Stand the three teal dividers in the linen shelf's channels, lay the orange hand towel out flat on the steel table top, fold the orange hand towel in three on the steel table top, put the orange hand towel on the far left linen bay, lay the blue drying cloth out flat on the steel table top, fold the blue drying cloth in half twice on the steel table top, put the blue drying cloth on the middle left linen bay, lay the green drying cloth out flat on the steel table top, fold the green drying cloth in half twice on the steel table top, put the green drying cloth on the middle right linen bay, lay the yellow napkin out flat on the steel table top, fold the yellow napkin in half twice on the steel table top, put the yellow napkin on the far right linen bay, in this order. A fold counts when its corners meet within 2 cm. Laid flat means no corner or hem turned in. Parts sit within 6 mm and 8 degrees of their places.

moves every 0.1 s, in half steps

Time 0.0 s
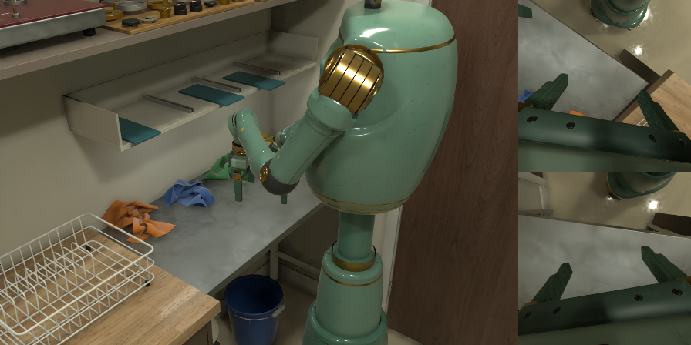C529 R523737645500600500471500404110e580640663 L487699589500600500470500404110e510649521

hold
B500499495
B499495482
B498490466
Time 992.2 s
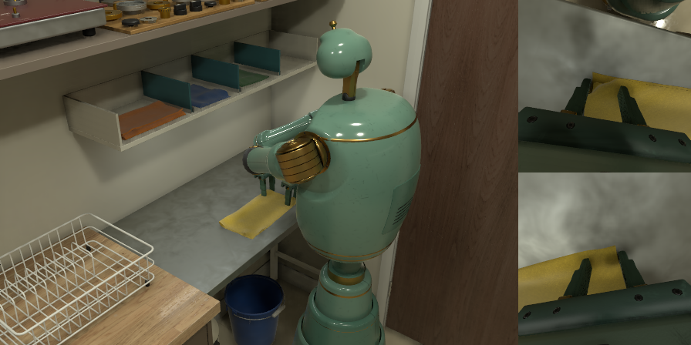C529 R506764694504600493562503579044e571687712 L528764676490599504439497421044e496687617

R497500495 L495504495
R497500497498500500496 L495504495500500500497
R497500497 L495504495
R497500497 L497504495
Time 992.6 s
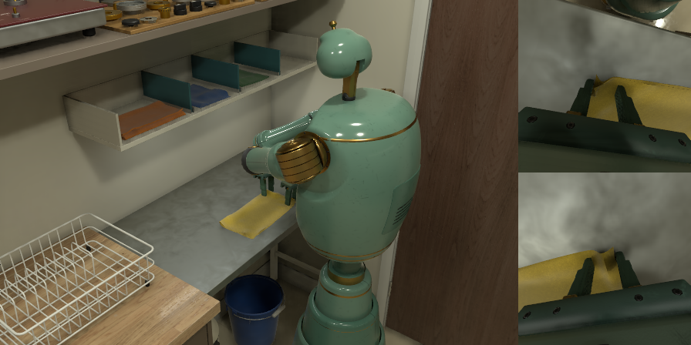C529 R506764693504600492562504579035e571687712 L528764676490599504438497421035e495687616

L497504497
hold
hold
R497500497499500502494 L497504497499500502494
R497502495499500502490 L494504493499500502490
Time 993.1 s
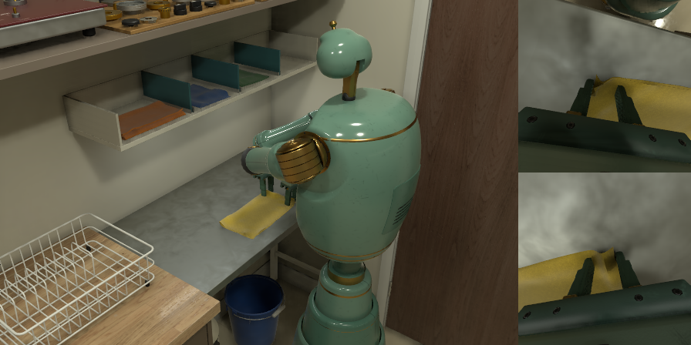C529 R505764693504600492562504579034e570687712 L527764675489599503438496421032e495687616

R497502495 L494504493
R497502495498500500494 L494504493498500500493
R496502493 L495504495
R496502493498498500494 L495504495499500502495
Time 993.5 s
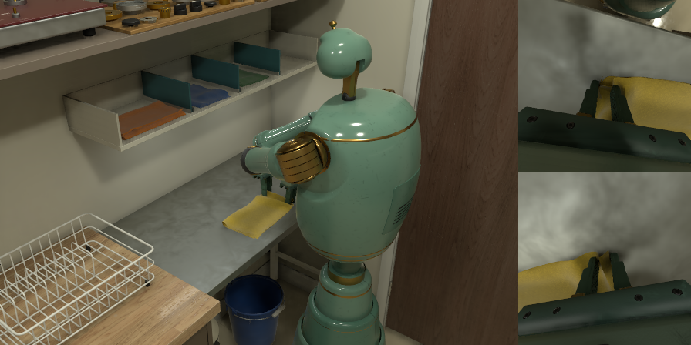C529 R505764692503600491562505578020e570687712 L527764674489599502438495421020e494687616

R494502493497498503500 L494504493497500503500
R495502495497500503496 L494504493497500503493
R495502495497500503500 L495504495497500503500
R495502495497500503497 L495504495497500503500
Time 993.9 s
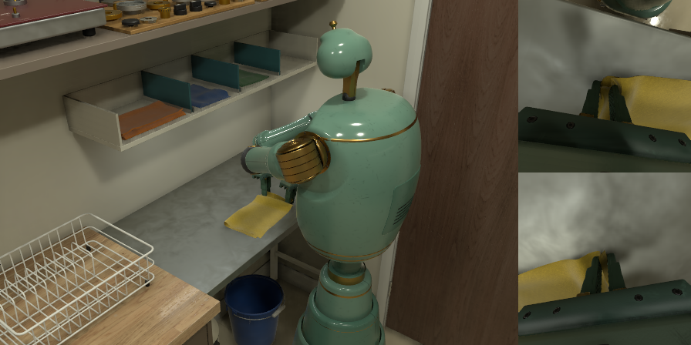C529 R504764691502599489561507579011e570688712 L526764673487599500439492421016e494687616

R494502493495500503500 L495504495497500503500
R495500495 L494504493497500503492
R497500495 L492502494
R497500497
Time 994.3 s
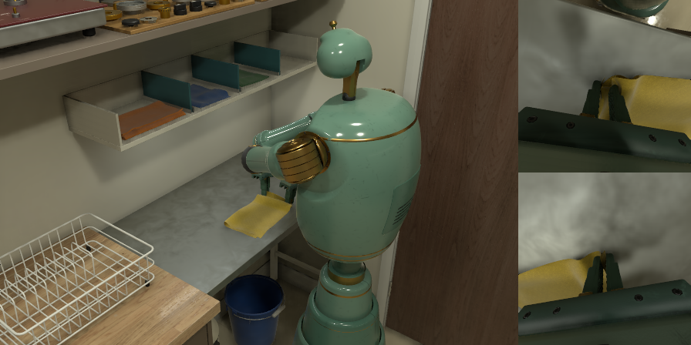C529 R503764690501599487561510579007e570688711 L525764673486599499439490422014e494687617

L495502495500500500500
hold
R500500500500500500495
hold
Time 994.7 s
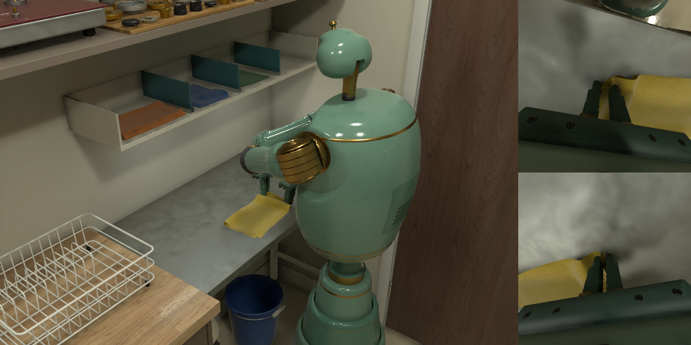C529 R503764690501599487561510579005e570688711 L525764673486599499439491422014e494687616

hold
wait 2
R500498500 L500500498
R500496500502500500500 L502500500500500500500
R500492502504500499500 L502496500501500498500
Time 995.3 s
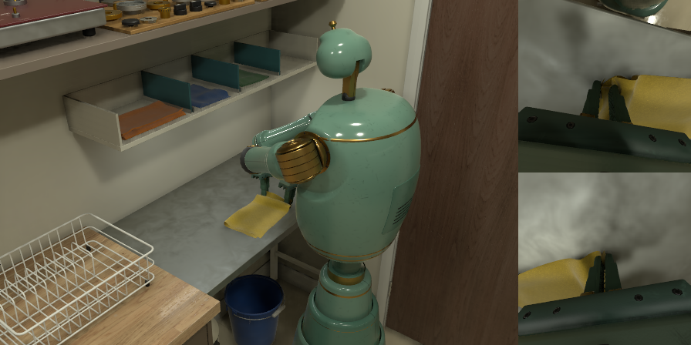C529 R503763690501599488561509579004e570688711 L525764673486599499438491422014e494687616

R502492501503500497500 L504492501503500497500
R503492503503500497500 L503490503505500497500
R503492503505500497500 L503492503503500497500
R505492503 L502492501503500497500
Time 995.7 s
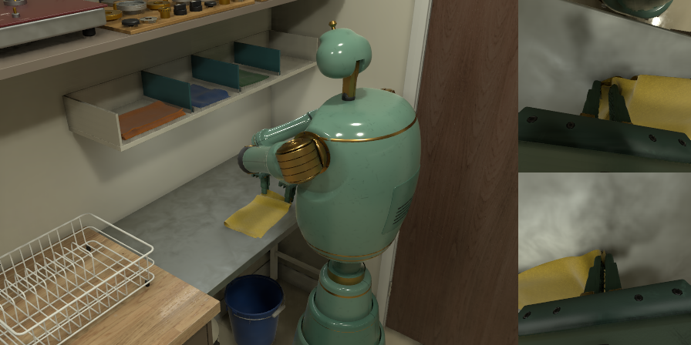C529 R503762691502599490561506579004e570687712 L525762673488599502438494421014e492686616

R504492501503500497500 L505492503503500497500
R502494501 L503494503
R500494502501500498500 L502496501502500500500
hold
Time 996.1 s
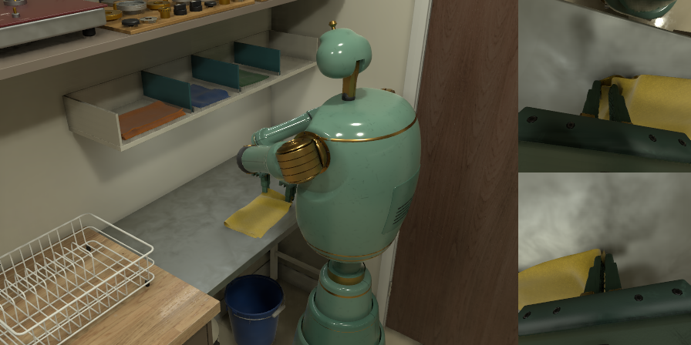C529 R504760691504600492561504579004e569686712 L526761674489599504438496421014e491686615

hold
R502500500
hold
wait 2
R500502498500496500500 L500500500500496500500
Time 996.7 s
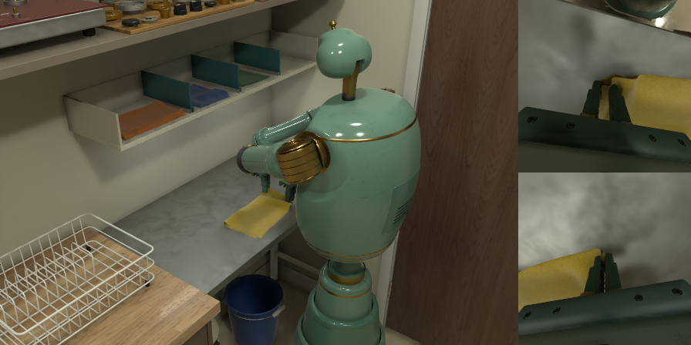C529 R504760691504600492561504579004e569685712 L526761674489599504438497421014e491686615

R497506497500492500500 L502502501500492500500
R497508497499490502500 L505504503500490500500
R499508496499488502500 L505506505500488500514
R500506498498490500500 L506502509500490500500
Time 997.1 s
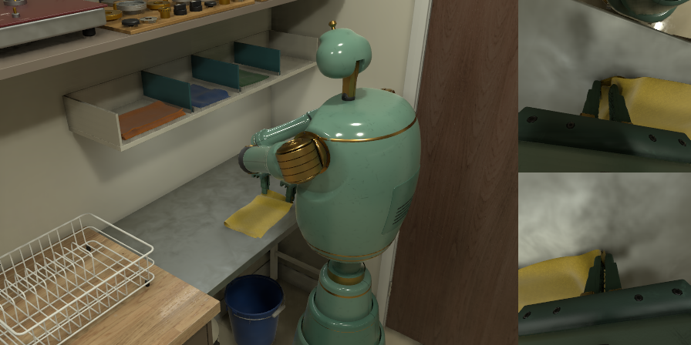C529 R504762691504600491556505583004e569687711 L527762674489599503444497417026e493686616

R500502498500492500500 L509500510502492500509
L509498512
L509496512501500498514
L509496510
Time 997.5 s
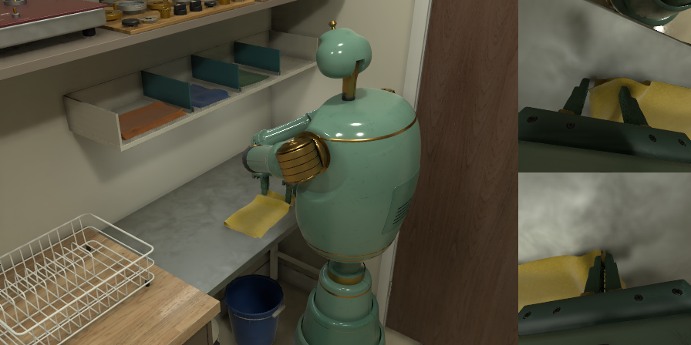C529 R503762691504600491553505585004e569687711 L528761677490599503447498415049e496686617

L509498510502500500509
L509498510
L506498509500500500504
L506498507500500500500
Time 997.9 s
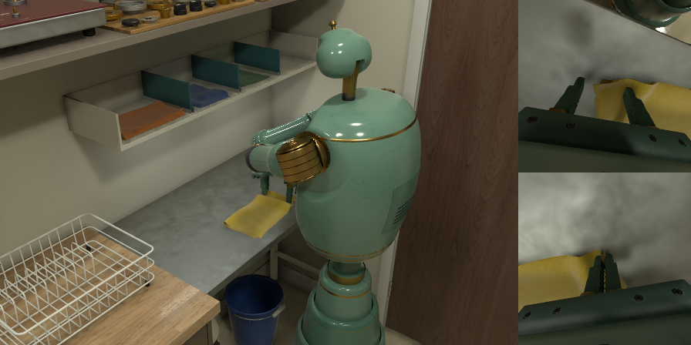C529 R503762691504600491553505585004e569687711 L530761679490599504447498415062e498686618

L503498505e512514497
L501500504e507516494
Le503508497
hold
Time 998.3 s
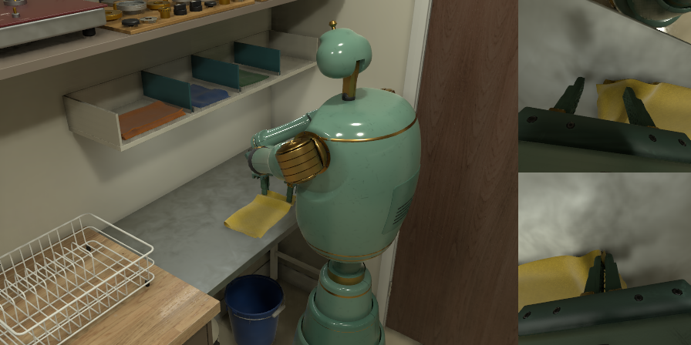C529 R503762691504600491553505585004e569687711 L530761680490599504447498415062e500688618

hold
hold
L500498500500500500496
L496500501500500500488
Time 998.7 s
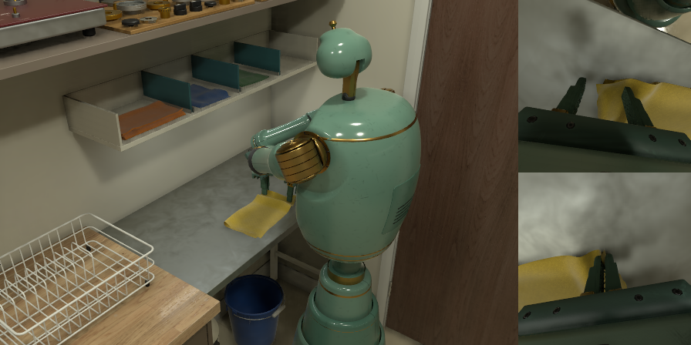C529 R503762691504600491553505585004e569687711 L530761680490599504447498415050e500688618

L494502501
L494502501
L495504503e505512497
L497506503500500502497e510524491
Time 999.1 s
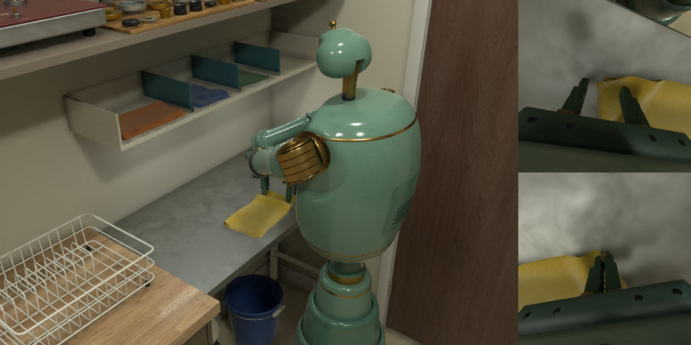C529 R503762691504600491553505585004e569687711 L529762681490599504447498415047e500689617

L498508500499500502507e515530488
L498508499e517532487
Le512522489
L500502498
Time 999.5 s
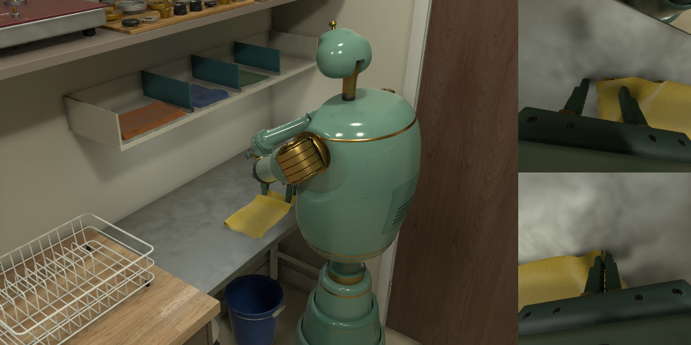C529 R503762691504600491553505585004e569687711 L529763681490599503447497415047e503695615

hold
hold
hold
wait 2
L499500496500500500495
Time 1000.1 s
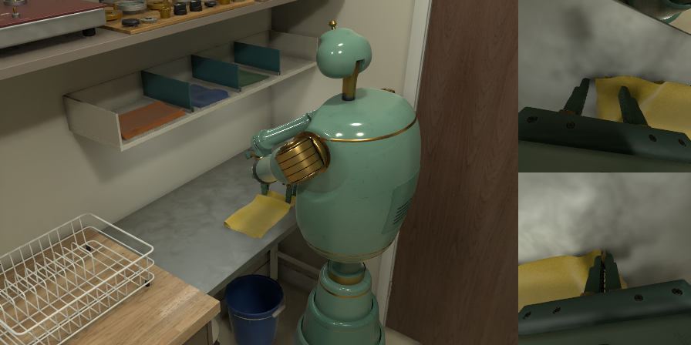C529 R503762691504600491553505585004e569687711 L529764681489599503447497415043e504695615

L499500496500500500491
L499500494
L499500494498500500495
hold
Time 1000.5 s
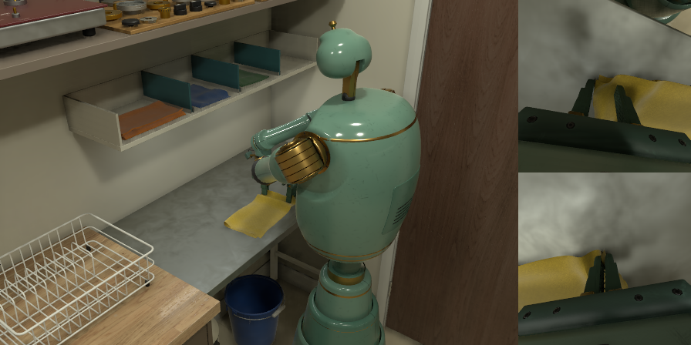C529 R503762691504600491553505585004e569687711 L528764680489599502447496415033e503696615

L499500496500500500497
L497500495500500500500
L497500495498500500495
L499500494
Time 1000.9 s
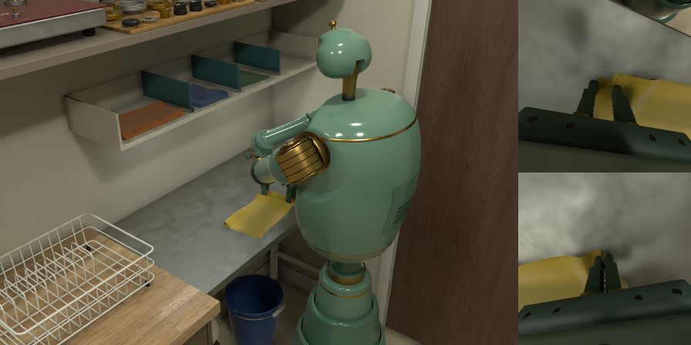C529 R503762691504600491553505585004e569687711 L528764679489599502447496415025e502696614

L499500496500500502496
L499500496
L497500495498500500496
L497500495
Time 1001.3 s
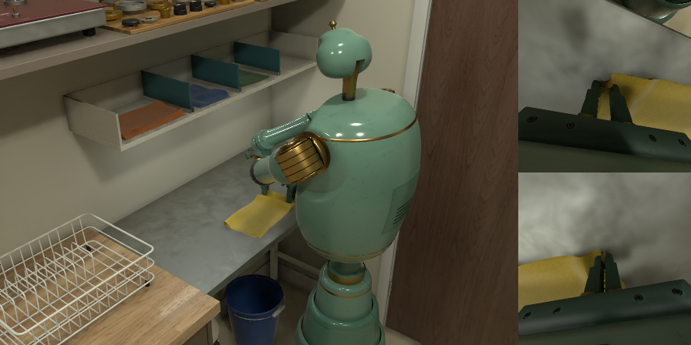C529 R503762691504600491553505585004e569687711 L527764678488599501447495415017e501696614

L497500497498500500500
hold
hold
L500500498505500497497
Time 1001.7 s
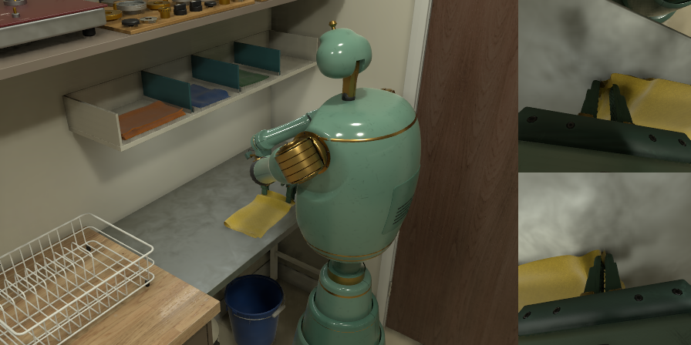C529 R503762691504600491553505585004e569687711 L527764678489599501447495415014e501696614

L499498496513500493504
L499498494514500490500
L499498494516500490497
L499500496516500490500
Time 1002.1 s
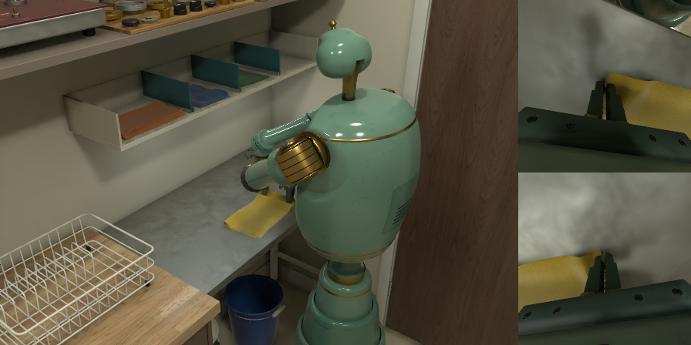C529 R503762691504600491553505585004e569687711 L526763677495599512447508416007e494699609

L497500497514500490495
L497500497513500493500
L499500496509500494500
hold
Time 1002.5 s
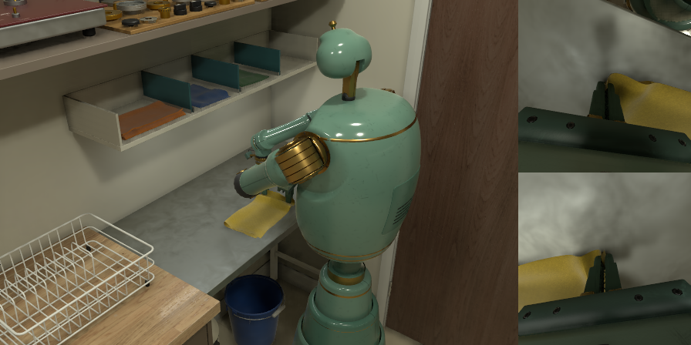C529 R503762691504600491553505585004e569687711 L526763676501598520448517417002e489701604

L500500498502500500500
hold
hold
hold
R500496500 L500496500498500500500
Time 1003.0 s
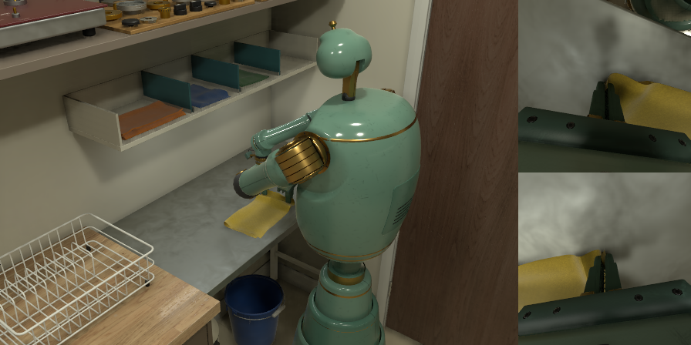C529 R503762691504600491553505585004e569687711 L526763676500598520448518417002e489701603

R500492500502500500500 L500492498495500503500
R498486499 L501486498493500504500
R497482497503500497500 L501480498491500506500
R497480495505500497500 L500476498491500506500
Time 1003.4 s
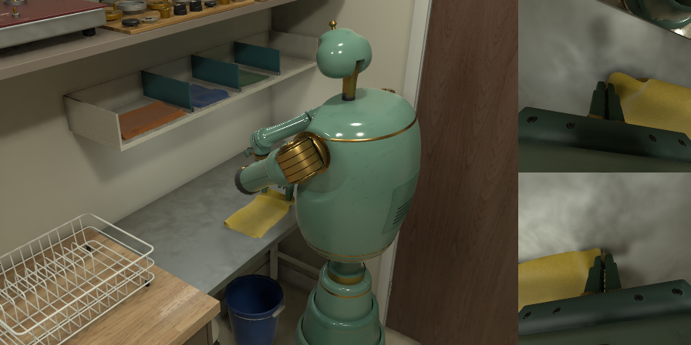C529 R503759690505600494553503585004e568685711 L526759676497599515447511416002e490699606

R496480493505500497500 L500474498493500506500
R493482489503500497500 L497476495493500504500
R492482485505500497500 L496474493495500503500
R490480484505500497500 L496474493495500503500
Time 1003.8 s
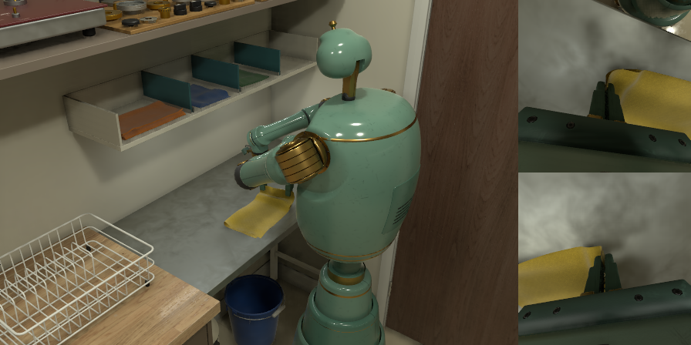C529 R501755688508600497553498585004e565683711 L525754675494599511447506416002e489696608

R490482484503500497500 L494478491
R492482485503500497500 L494480491498500500500
R492482485 L493480489
R492482485 L493480487
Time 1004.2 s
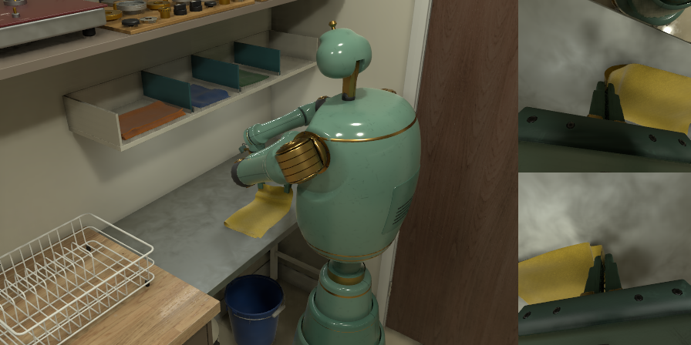C529 R500752685509600499553496585004e561681710 L524750673493599510447505415002e487694608

R492482485502500500500 L492482485502500500500
R492484485 L492482485
R492486485501500498500 L491484482501500498500
R493488487501500498500 L491486482
